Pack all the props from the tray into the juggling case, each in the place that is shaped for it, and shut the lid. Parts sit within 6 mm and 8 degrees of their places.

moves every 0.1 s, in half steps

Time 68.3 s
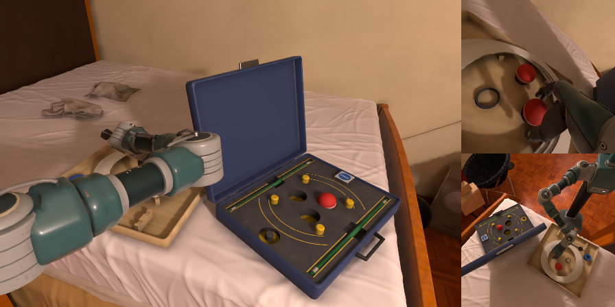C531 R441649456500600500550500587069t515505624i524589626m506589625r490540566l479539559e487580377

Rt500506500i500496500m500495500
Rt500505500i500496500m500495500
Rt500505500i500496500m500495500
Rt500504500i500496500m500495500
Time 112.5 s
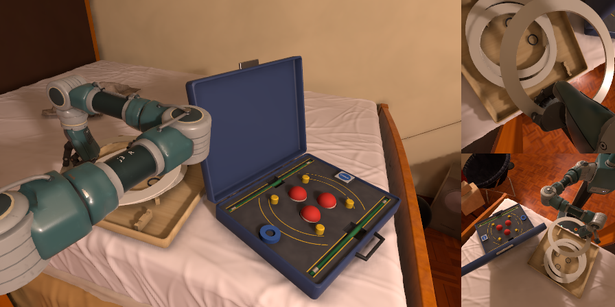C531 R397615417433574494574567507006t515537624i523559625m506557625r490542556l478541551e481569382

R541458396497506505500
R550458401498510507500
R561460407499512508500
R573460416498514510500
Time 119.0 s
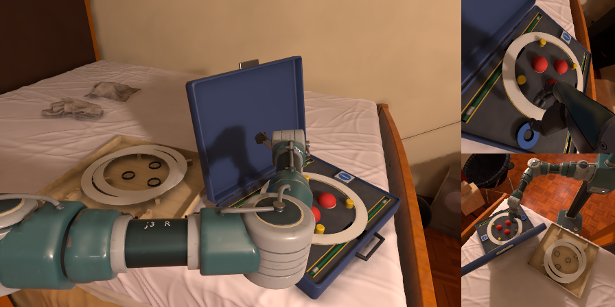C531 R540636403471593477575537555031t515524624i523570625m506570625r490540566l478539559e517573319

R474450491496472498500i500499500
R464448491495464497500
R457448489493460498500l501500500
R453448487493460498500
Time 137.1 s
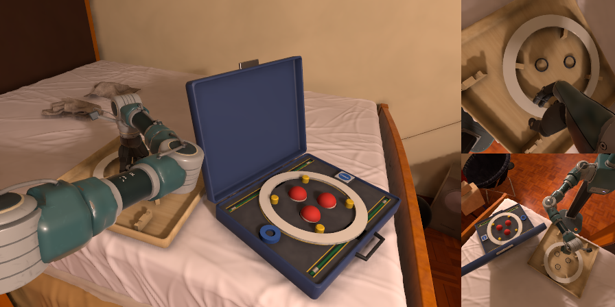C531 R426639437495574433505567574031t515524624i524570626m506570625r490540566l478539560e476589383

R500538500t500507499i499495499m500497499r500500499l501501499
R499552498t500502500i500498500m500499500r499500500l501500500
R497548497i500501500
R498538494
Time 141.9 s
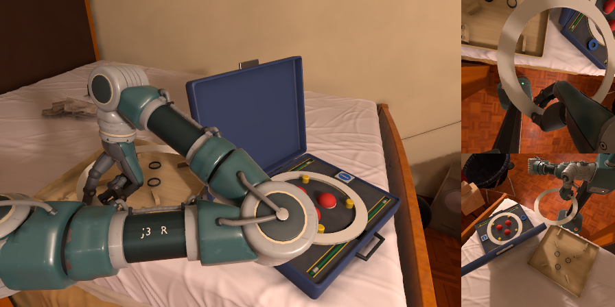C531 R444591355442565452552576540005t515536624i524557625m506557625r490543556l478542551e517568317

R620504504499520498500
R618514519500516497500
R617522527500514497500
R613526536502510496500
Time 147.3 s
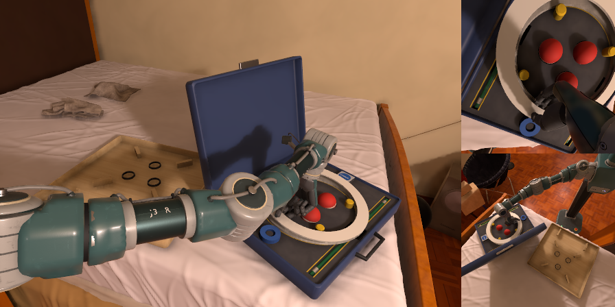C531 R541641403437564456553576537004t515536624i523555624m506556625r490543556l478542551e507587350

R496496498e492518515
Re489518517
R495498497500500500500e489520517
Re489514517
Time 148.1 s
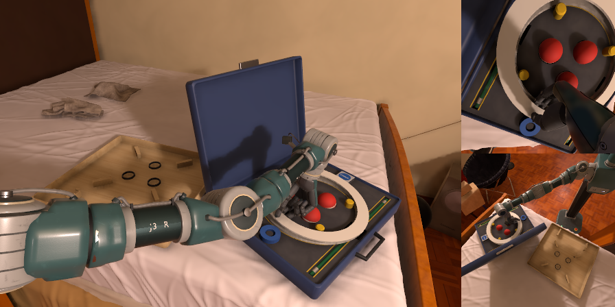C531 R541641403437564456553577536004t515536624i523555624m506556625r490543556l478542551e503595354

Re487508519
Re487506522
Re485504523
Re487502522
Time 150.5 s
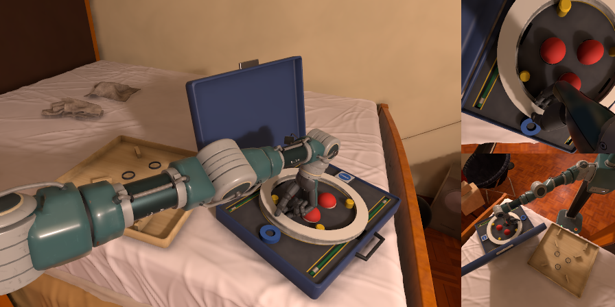C531 R541641404434559454549581533003t515537624i523555624m506555624r490543556l478542551e500578364

R496496498502500496500e485554513
R495496497502500496500e482558510
R491496495502500496500
R491496492
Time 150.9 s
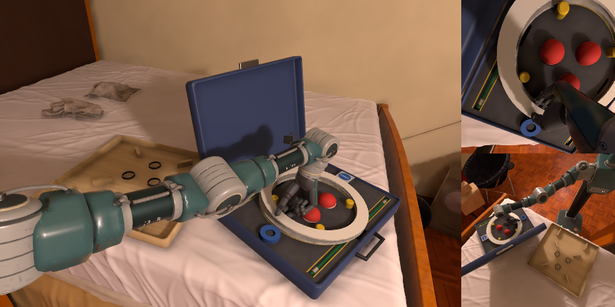C531 R541641404435561455551579534003t515537624i523555624m506556625r490543556l478542551e496589366

R491496492502500499500
R493496495
hold
hold
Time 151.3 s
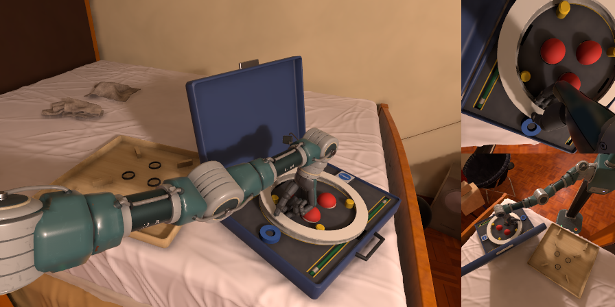C531 R540641404435561455550579534003t515537624i523555624m506556625r490543556l478542551e495592366

hold
Rt500509497
R497496497
R499494498503500497500e509494492
R499492498e511496488
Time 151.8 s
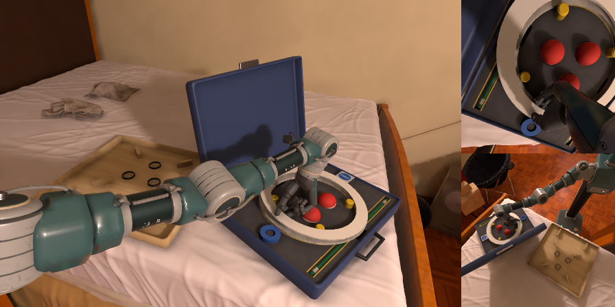C531 R541640404435562455551579535004t514537624i523555624m506556625r490543556l478542551e496592366

R497494497502500496500e515500487
R497496497e515496487
Re515494487
R493500495
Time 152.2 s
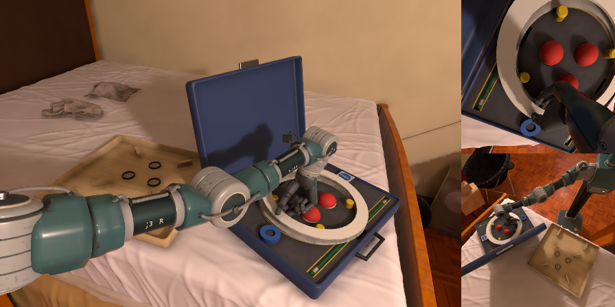C531 R541640404436562455552578535004t514537624i523555624m506556625r490543556l478542551e498592363

R492502494501500502500e512494490
R492504494500500503500e511486491
R495500491
hold
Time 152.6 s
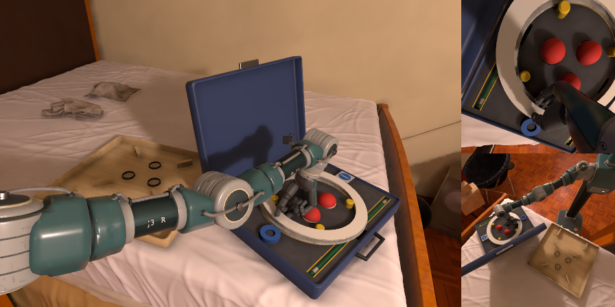C531 R541641404435561455551579534003t514537624i523555624m506556625r490543556l478542551e499592361

hold
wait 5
R495498497
hold
Re506492492
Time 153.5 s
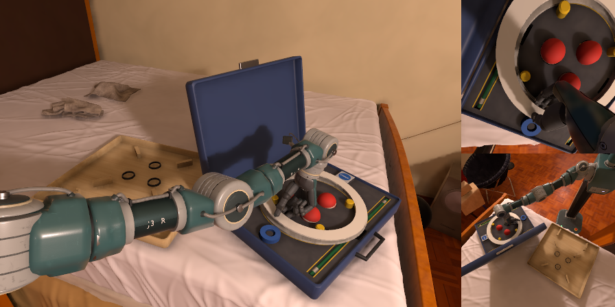C531 R540641404435561455551579535003t514537624i523555624m506556625r490543556l478542551e499592360

Re513488487
hold
Re511484491
hold
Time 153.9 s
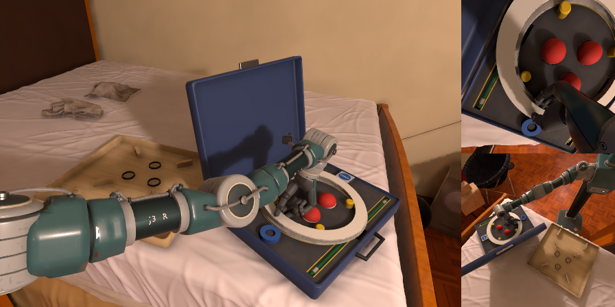C531 R540641404435561454551579534003t514537624i523555624m506555625r490543556l478542551e502591358

Re509484492
hold
Re508484494
hold
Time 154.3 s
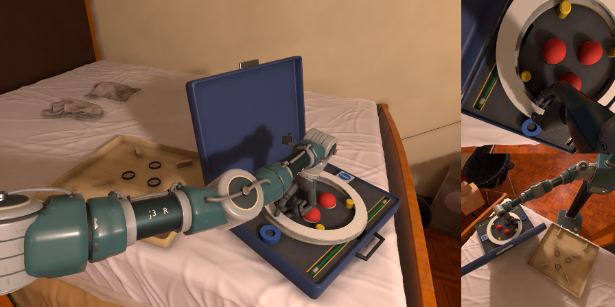C531 R540641404435561455551579534003t514537624i523555624m506555625r490543556l478542551e503588356

Re506482498
Rt502509497
Re504482499
hold
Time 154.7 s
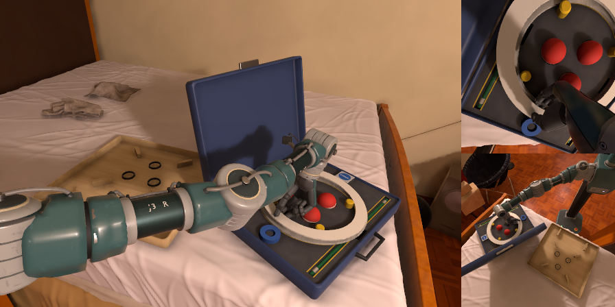C531 R540641404435561455550579534003t514537624i523555624m506555625r490543556l478542551e505586355

Re502482499
hold
Re499484506
R495498497e499484506
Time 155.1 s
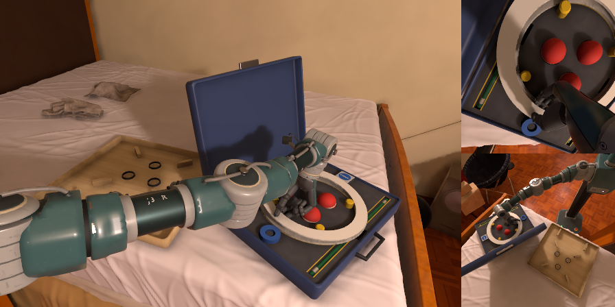C531 R540641404435561455550579534003t514537624i523555624m506555625r490543556l478542551e506583354

Re499486506
hold
hold
hold
R493496495t501506499i499496499m500497499
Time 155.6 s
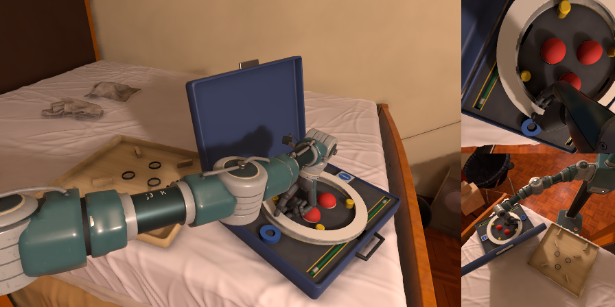C531 R540641404435561455551579534003t514537624i523555624m506555625r490543556l478542551e506581354

Rt500501500i500499500m500499500
R492494494t500499500i500501500m500501500
R491494495t500498499i500501499m500501499
R492492494i500501499m500502499
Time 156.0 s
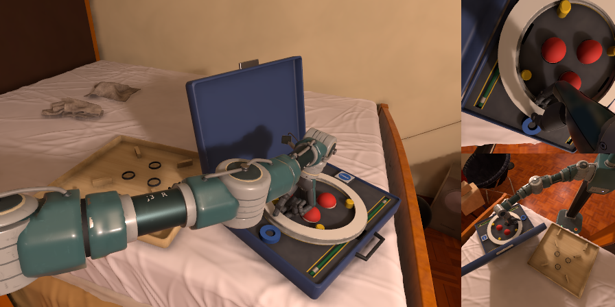C531 R540641403435561455551579535007t514536623i523557625m506557625r490543556l478542551e507580352

R492492494502500499500t500497500i500501500m500502500
R491492492507500489500t500491501i500508500m500509500r500498502l500499502
R489494491515500477500t500489501i500513500m500511500r500499504l500499503
R491494489520500471500t501492500i500513500m500509500r500498507l501498506
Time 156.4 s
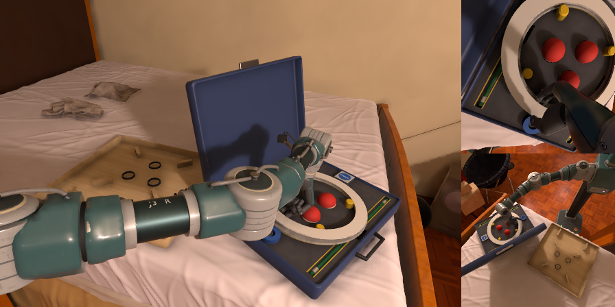C531 R539640403440568458556573538022t514528624i523566625m506565624r490542558l478541552e512579342

R494498492522500471500t501496500i500510500m501506501l501499503
R496502498522500471500m501504501r500500504
R499504498522502471500i500505501m500502501r500500502l500500502
R499504498521502469500i501505502m500502501r500500502
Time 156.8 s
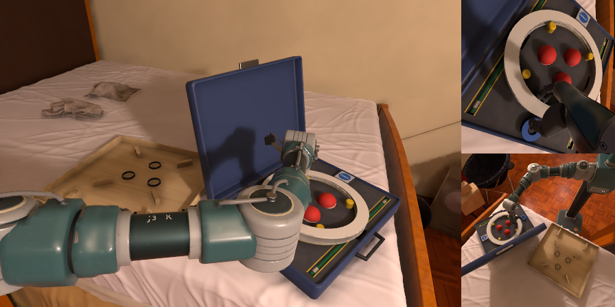C531 R539640402456585470570553548031t515524624i523571624m506569625r490541564l478540556e516575326

R499506498520500471500
R500504500515500480500i501505502r500500501l500500502
R504498502i501500501r500499501
R505486503i500496500
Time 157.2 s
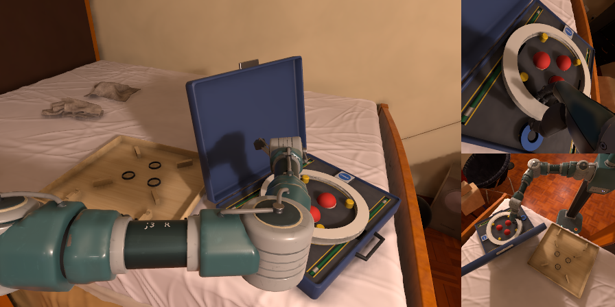C531 R540641403469593479577537552033t515523624i524575626m506569625r490541565l478540559e517574319

R503472503i500495499l501499501
R499454498m500501500
R497438497m500499500
R497432497
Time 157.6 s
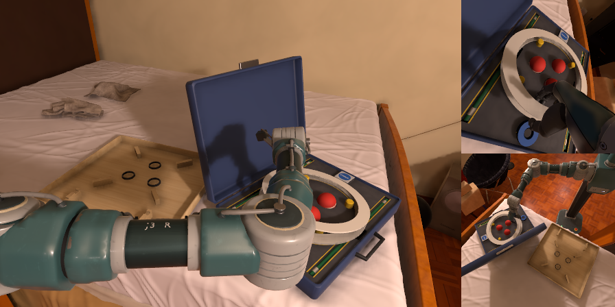C531 R540633403469593479577538552032t515523624i524571625m506571626r490540566l479539560e517573319

R496434498i499499500
R496454498i499498500
hold
hold
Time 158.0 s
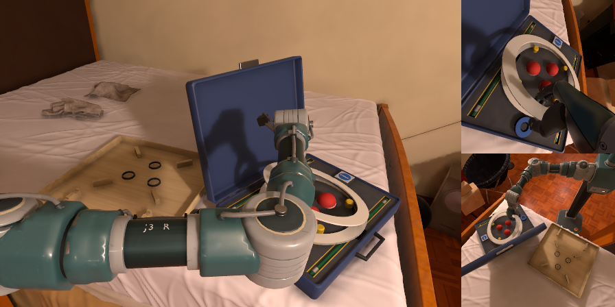C531 R540624403469593479577537552031t515523624i523570626m506570626r490540566l479539560e517572319

hold
hold
hold
R500498500i501500499
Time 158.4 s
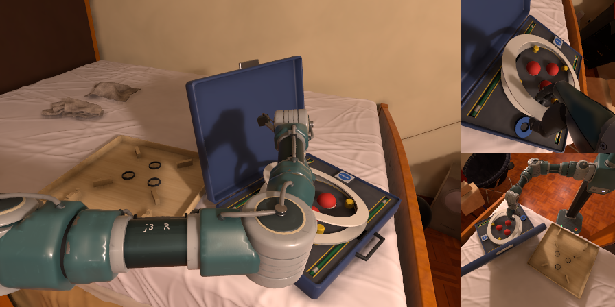C531 R540624403469593479577538552031t515523624i523569626m506570626r490540566l479539560e517572319

hold
hold
hold
hold
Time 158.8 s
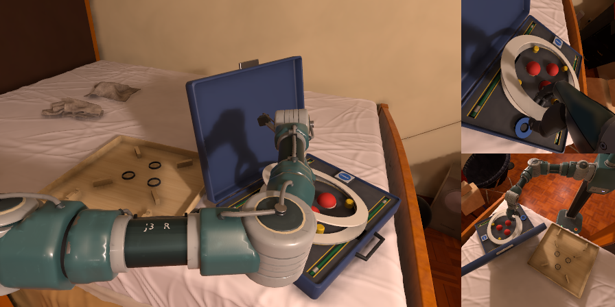C531 R540624404469593479577538552031t515523624i524570625m506570626r490540566l479539560e517572319

Ri500500501
hold
hold
hold
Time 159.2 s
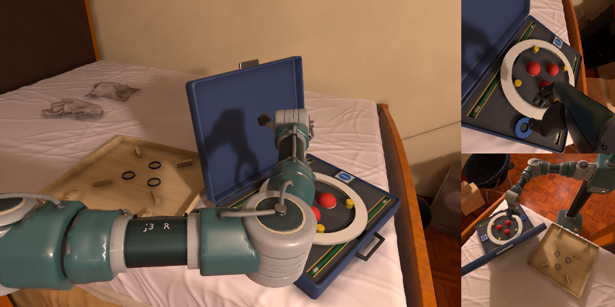C531 R540624404469593479577538552031t515523624i524570626m506570626r490540566l479539560e517572319

B500496502
B500490507
B500482513
B499474518
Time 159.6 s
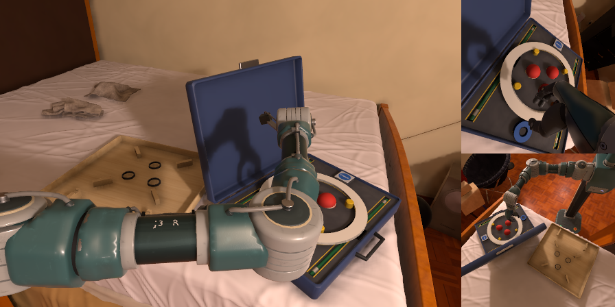C531 R542624407470593478575538554031t515523624i524570626m506570626r490540566l479539560e520572321

B499466522
B499460526
B500456530
B500454532
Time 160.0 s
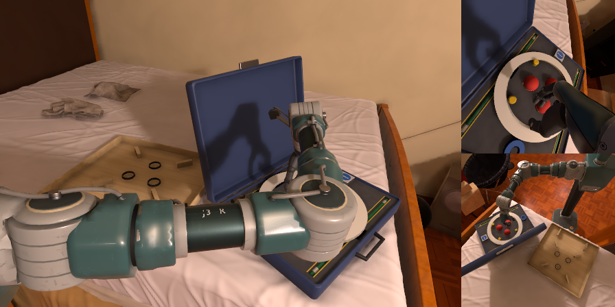C531 R551624417471593476571538559031t515523624i524570626m506570626r490540566l479539560e534572329

B500453533
B500454532
B500455531
B499459528
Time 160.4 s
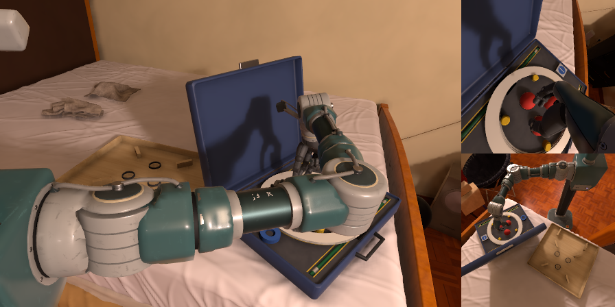C531 R558624430474593473565538566031t515523624i524570626m506570626r490540566l479539560e549572342

B499463525
B499470521
B500477516
B500485511
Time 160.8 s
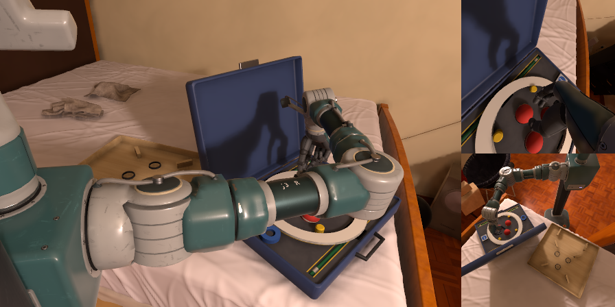C531 R562624439475593472562538569031t515523624i524570626m506570626r490540566l479539560e559572351

hold
hold
hold
hold
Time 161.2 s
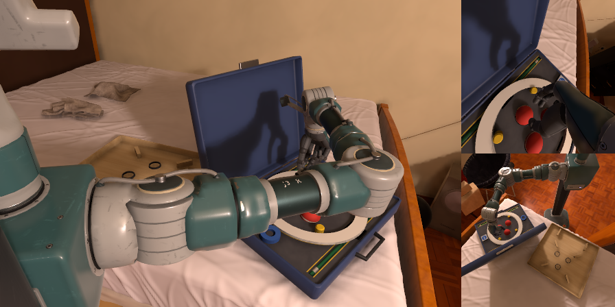C531 R562624439475593472561537569031t515523624i524570626m506570626r490540566l479539560e561572352

hold
R500478497504496499500t500498501i499503500m500502500
R499452496509490498500t500492501i499508500m500508500
R498422494514484498500t500487500i500513499m500513499
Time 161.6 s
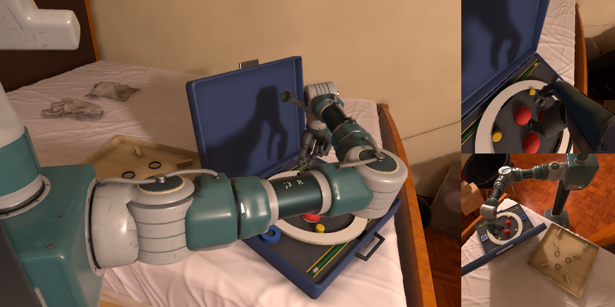C531 R562618439477594474558534573042t515519625i523575626m506575626r490540566l479539560e561571350

R496404493516480497500t500484500i500516500m500516500
R495392494519476497500
R496388495520474496500i500506500m500506500
R497386497522474498500
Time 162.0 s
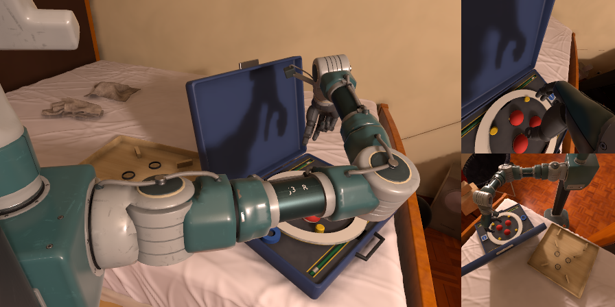C531 R562597439483597484546522586069t515505625i524589626m506589626r490540566l479539560e562569346

R499386496519476497500
R497386497519476497500
R493388501520474496500
R487390503523474496500
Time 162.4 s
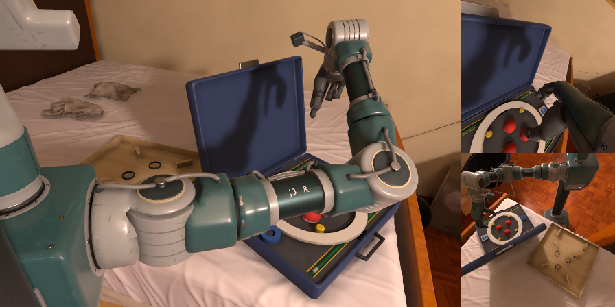C531 R562574440487599495530509595070t515505625i524589625m506589625r490540566l479539560e562568348

R482392507523472496500
R475398513523470496500
R467408523523470496500
R453422528523472496500e483484535
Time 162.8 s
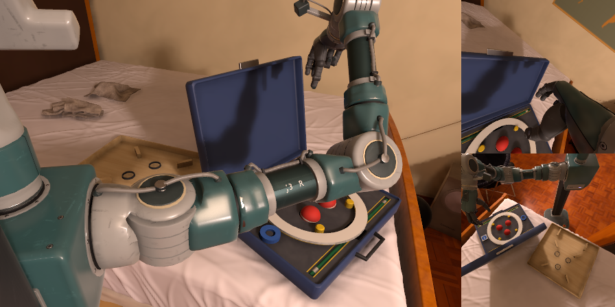C531 R556554444489599509510492599070t515505625i524589625m506589625r490540566l479539560e559566356

R443434535526472497500
R432450544526470497500
R424466553523470496500
R414484559523472496500
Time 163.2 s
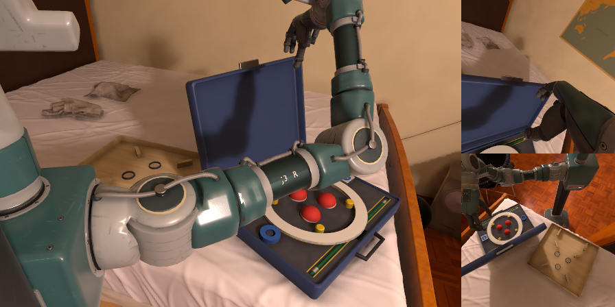C531 R543545455489597523489476596070t515505625i524589625m506589625r490540566l479539560e555564364

R412496560522474498500
R411506559522476498500
R415510558522478498500
R423516549519480497500
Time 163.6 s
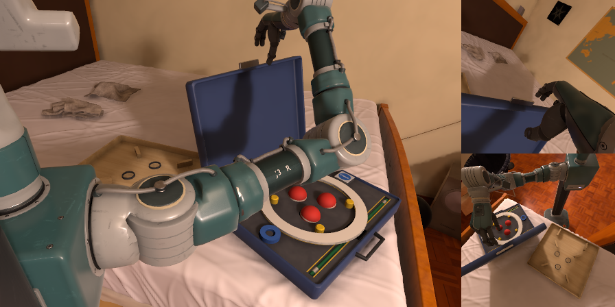C531 R525546468486593535472463589070t515505625i524589625m506589625r490540566l479539560e552565370

R437522540514482498500
R458528525510488499500
R476528512506494501500
R491516502503498500500
